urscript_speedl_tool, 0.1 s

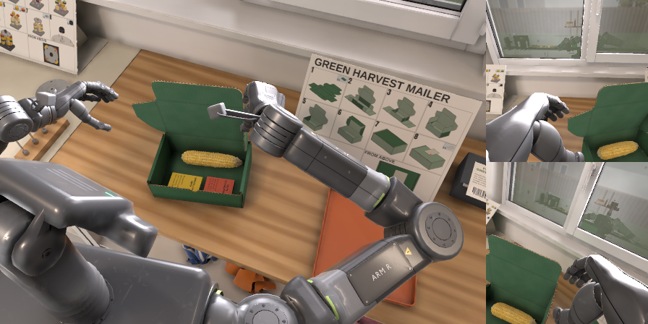R -12 662 580, -28 90 33, 17 -29 94, 50, tips 15 14 124, 21 79 125, 4 79 125, -12 80 122, -28 82 109. L -341 705 633, 64 76 12, -4 18 -98, 70, tips 15 -4 125, 21 -89 126, 4 -89 125, -12 -90 122, -28 -91 108. Base. Camera 1728, -2 83 56, 100 3 0

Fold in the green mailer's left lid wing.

speedl(in_tool([0.186, 0.142, 0.001, -0.21, -0.74, -0.05]), a=5) # right
rq_move(122) # right
set_thumb([0.000, 0.000, 0.000]) # right
set_index([0.000, 0.000, 0.000]) # right
set_middle([0.000, 0.000, 0.000]) # right
set_ring([0.000, 0.000, 0.000]) # right
set_little([0.000, 0.000, 0.000]) # right
speedl(in_tool([-0.114, 0.019, 0.067, -0.03, 0.64, -0.34]), a=5) # left
rq_move(68) # left
set_thumb([0.000, 0.000, 0.000]) # left
set_index([0.000, 0.000, 0.000]) # left
set_middle([0.000, 0.000, 0.000]) # left
set_ring([0.000, 0.000, 0.000]) # left
set_little([-0.001, -0.001, 0.011]) # left
set_base([0.000, 0.000, 0.00])
